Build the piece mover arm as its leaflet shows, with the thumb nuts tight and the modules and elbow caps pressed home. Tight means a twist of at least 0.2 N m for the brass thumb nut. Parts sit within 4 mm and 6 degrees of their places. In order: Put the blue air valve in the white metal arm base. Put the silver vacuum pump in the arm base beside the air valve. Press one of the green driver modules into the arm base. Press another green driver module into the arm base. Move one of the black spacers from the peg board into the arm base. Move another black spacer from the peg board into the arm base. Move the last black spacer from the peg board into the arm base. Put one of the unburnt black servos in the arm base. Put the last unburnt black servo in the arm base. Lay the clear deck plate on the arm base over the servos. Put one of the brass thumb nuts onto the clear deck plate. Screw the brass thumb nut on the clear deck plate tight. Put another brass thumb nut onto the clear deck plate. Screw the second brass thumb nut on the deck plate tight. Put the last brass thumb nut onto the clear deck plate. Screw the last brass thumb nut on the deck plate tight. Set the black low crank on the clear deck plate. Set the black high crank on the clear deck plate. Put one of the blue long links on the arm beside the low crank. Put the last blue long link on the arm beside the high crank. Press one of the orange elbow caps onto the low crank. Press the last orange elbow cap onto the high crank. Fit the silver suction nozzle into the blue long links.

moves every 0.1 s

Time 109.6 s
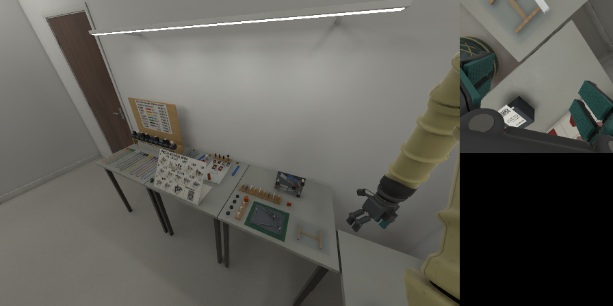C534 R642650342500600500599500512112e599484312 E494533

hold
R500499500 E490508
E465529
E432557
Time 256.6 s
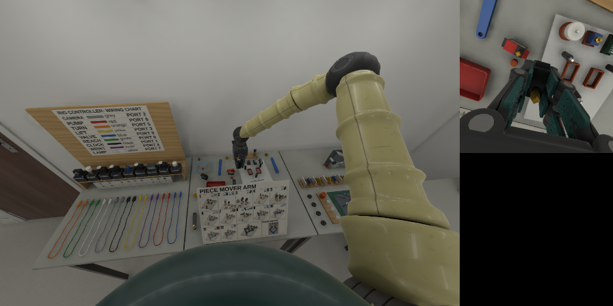C546 R516681405500600500598500518019e582536358 E495545

R546498506500498500500
R548498506e536501489
R548500507
R547504508e532507490
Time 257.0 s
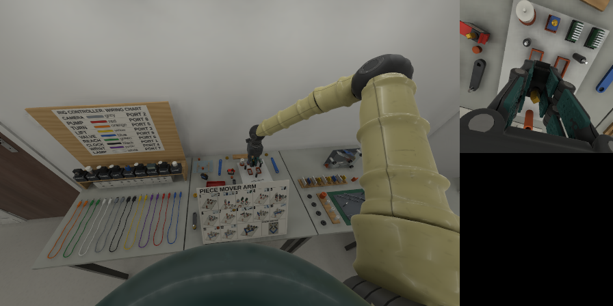C546 R537681408499600500598501520019e599536353 E495545

R543510508
R530520505
R514526502e503518504
R503524500
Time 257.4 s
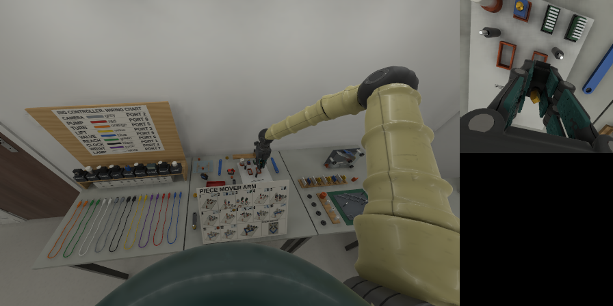C546 R548688410500600500598501520019e606543352 E495545

R499517499
R499510499
R499505500
R499503500
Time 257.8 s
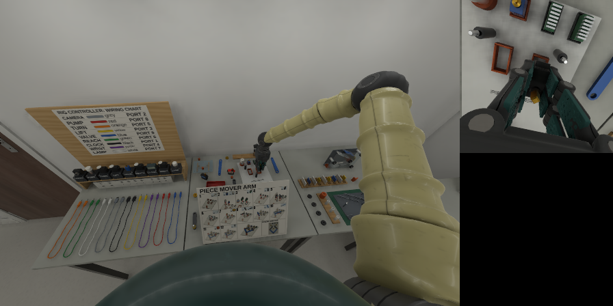C546 R548694410500600500598500520019e604546354 E495545

R500503500
R500503500
R499502500
R499501500
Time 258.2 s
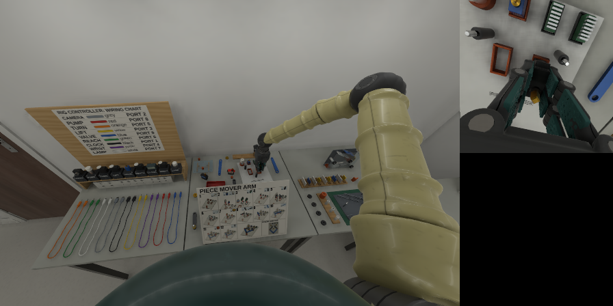C546 R548695410500600500598500520019e604547354 E495545

R500500501
R500500500
hold
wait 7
R500500500
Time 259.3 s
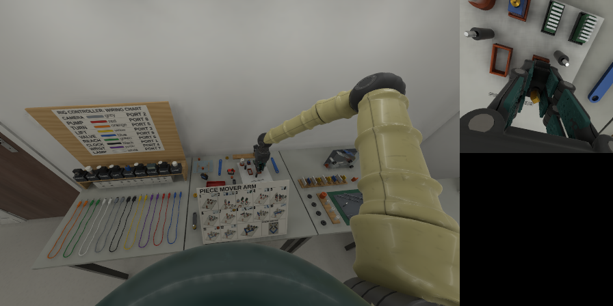C546 R548696410500600500598500520019e604547354 E495545

R500501500500499499500
hold
hold
R500500500
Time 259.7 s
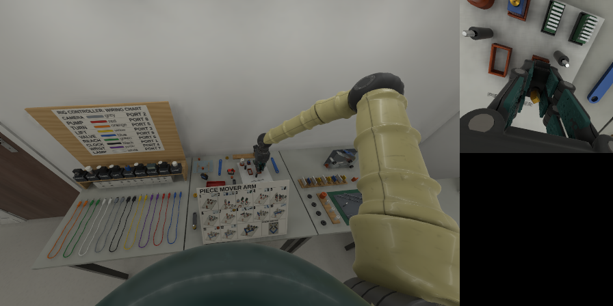C546 R549696411501600500598499521019e603547354 E495545

R500502500
R500503500
R500503500
R500503500
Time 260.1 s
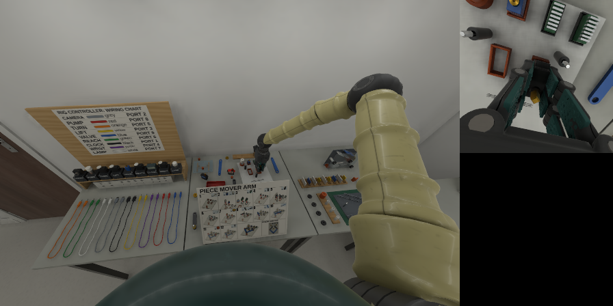C546 R549697411501600500598499520019e603548355 E495545

R500505500
R500506500e503508500
R500498500e501499499
hold
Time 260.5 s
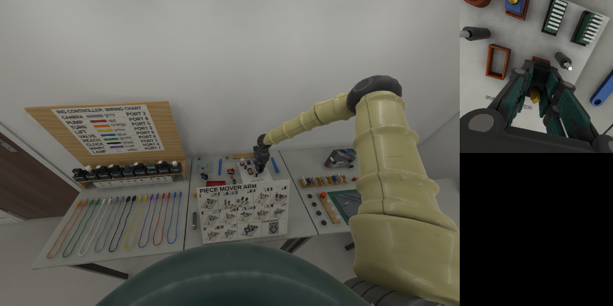C546 R548697410500600500598500520019e603548354 E495545

R500495500
hold
hold
hold
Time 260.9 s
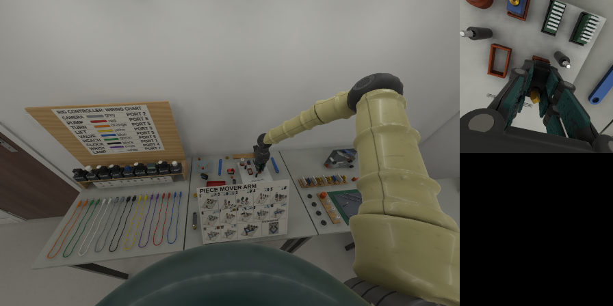C546 R549696411501600500598500520019e603547355 E495545

R500500500500500500500
R500502500
R500503500
R500503500
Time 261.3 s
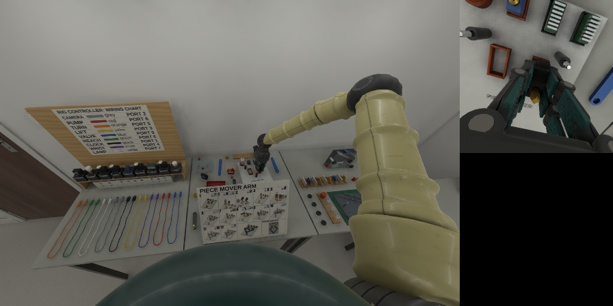C546 R549697411500600500598500520019e603548355 E495545

R500503499
R500503499
R500503500
R500503500
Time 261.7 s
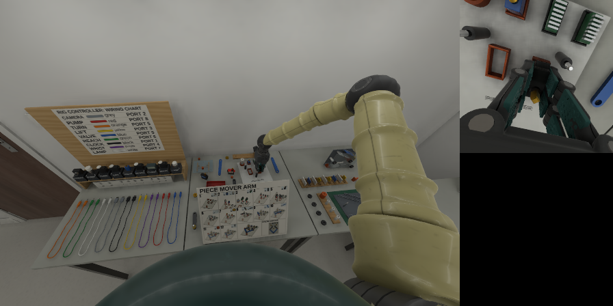C546 R548699411500600500598500520019e602549355 E495545

R500504500
R500504500
R500504500
hold
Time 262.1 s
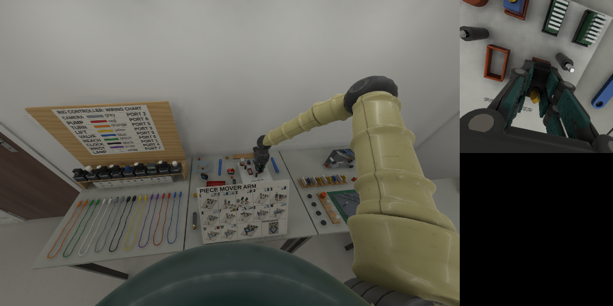C546 R548700411501600500598499520019e602550356 E495545

hold
hold
R501503499
R501502499499500500514
R501501499499500500512
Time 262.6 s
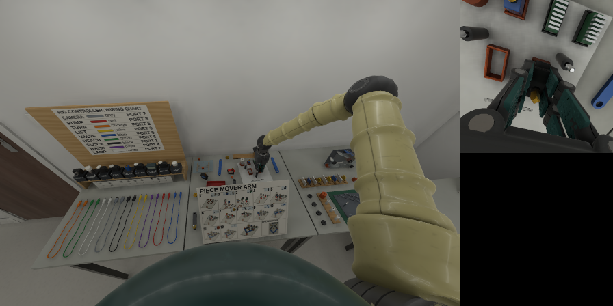C546 R549700411501600500598499520019e602549356 E495545

hold
R499501500
hold
hold
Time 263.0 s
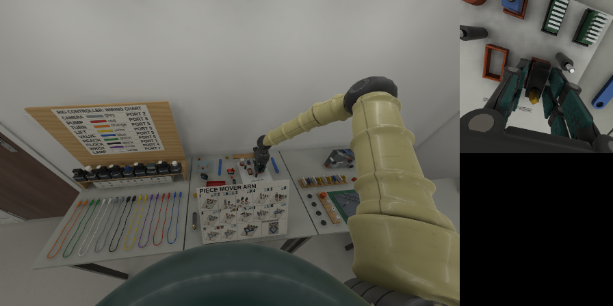C546 R549700411501600499598500520031e602550356 E495545

R500498499
R501489499
R500478500
R496466499
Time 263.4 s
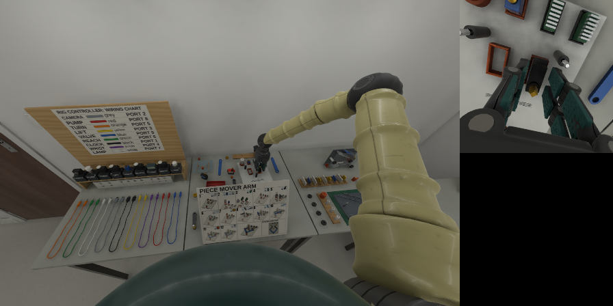C546 R549695410500600499598500520031e603546354 E495545

R490459498e505474491
R475467497500497500500
R462480496500493500500
R454492495500487500500e475497509
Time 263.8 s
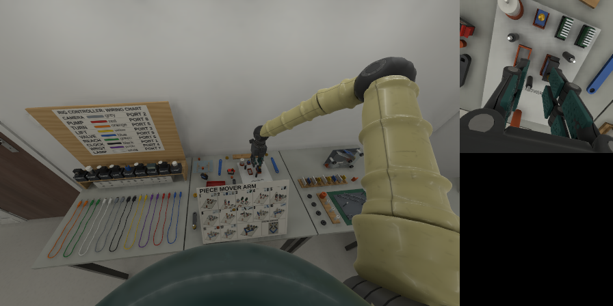C546 R539682409500600500597500525031e599537353 E495545

R453498495500484500504
R453500493499483500500e473506511
R453499493499482500500
R453499493500482500500e473505509
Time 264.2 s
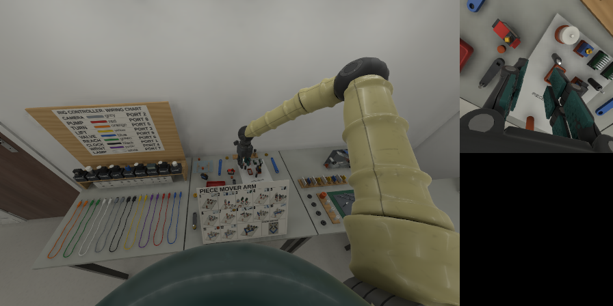C546 R521682406501600499589500546035e587539358 E495545

R454500492500482501500
R454501492500482501500
R454501493500483500500e471508507
R454500493500483500503
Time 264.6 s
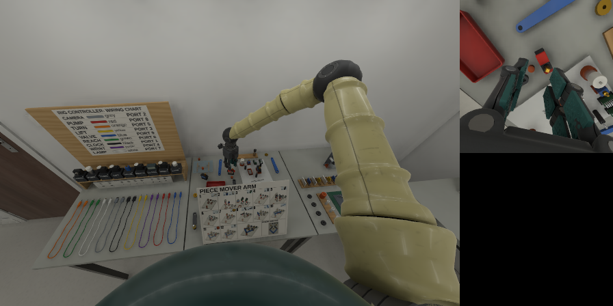C546 R498682403501600499570500571035e574542361 E495545

R453499493500482501500
R454498493500482501500e472508505
R454498493500483501496
R453501493501487500500e469510504
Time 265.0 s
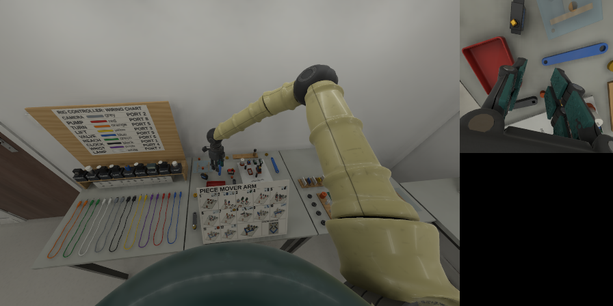C546 R478681399500600499548501587038e561545363 E495545

R454504493501491500497
R461510494
R472516495500499500500
R484517497
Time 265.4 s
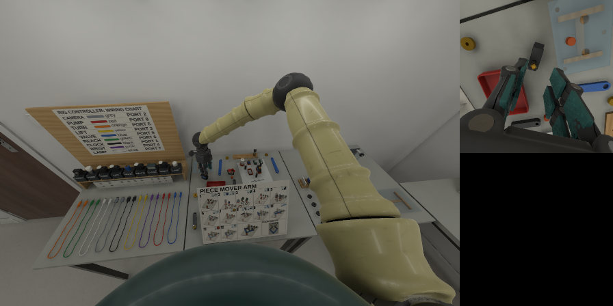C546 R461686396501600499541500591035e547551364 E495545

R493514499500500501500
R498509500e500509502
R499505500
R500503501
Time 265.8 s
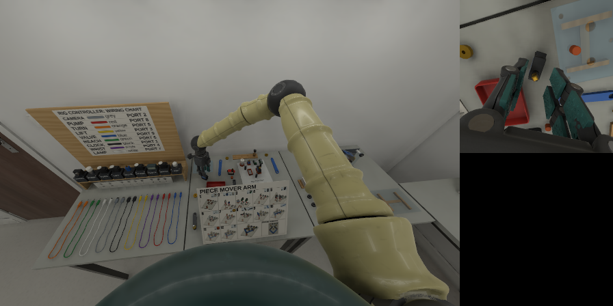C546 R459691396500600499541501591035e545556364 E495545

R500503500
R500501500
hold
hold
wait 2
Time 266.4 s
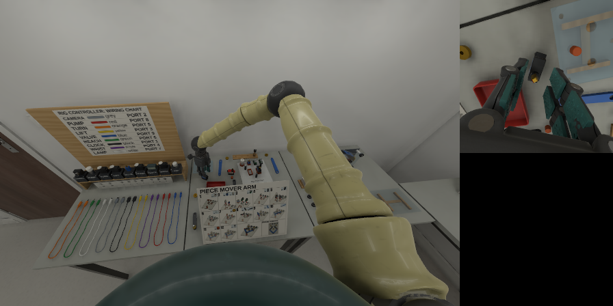C546 R459692396500600499541501591035e545556365 E495545

R499505500
R498510500500500500503
R498515500500500500503
R499517500501500500503
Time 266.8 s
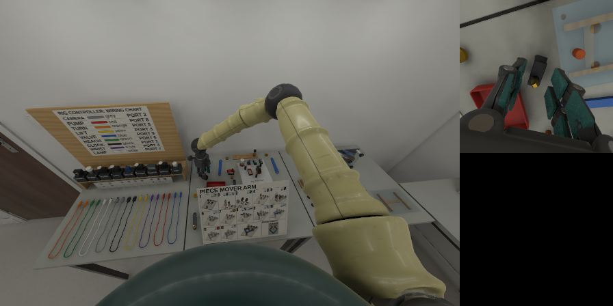C546 R458696396500600499541501591038e543559365 E495545

R500517499501501500495e497513501
R500515499
R500510500
R499506500
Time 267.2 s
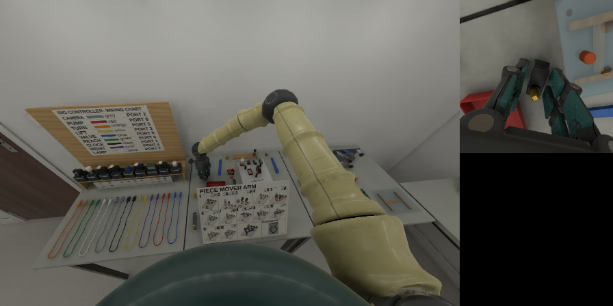C546 R458702396500600500542500591033e542563365 E495545

hold
R500501499
hold
hold
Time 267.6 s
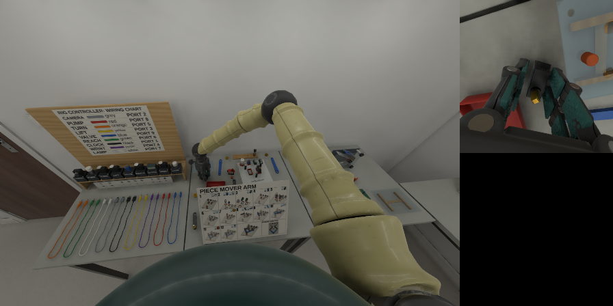C546 R458703396500600500542500591033e541564365 E495545

hold
R500500500500500500467
hold
hold
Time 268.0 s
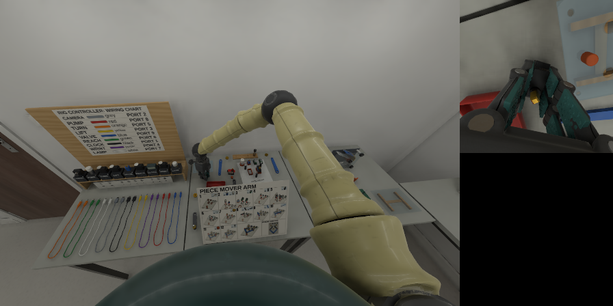C546 R458703396500600500542500591019e542564365 E495545

hold
hold
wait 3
R500489500
R500478500
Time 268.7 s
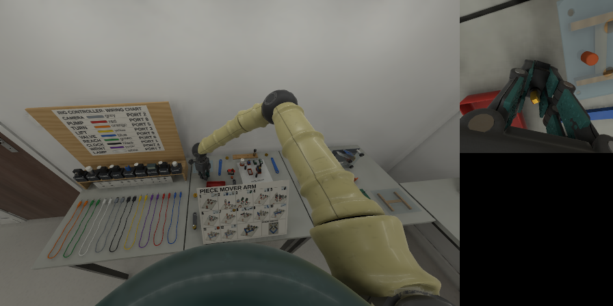C546 R458701396500600500542500591019e542562365 E495545

R500464500e509476498
R503457499
R513461503500504500500
R525474504499508500500e525478497
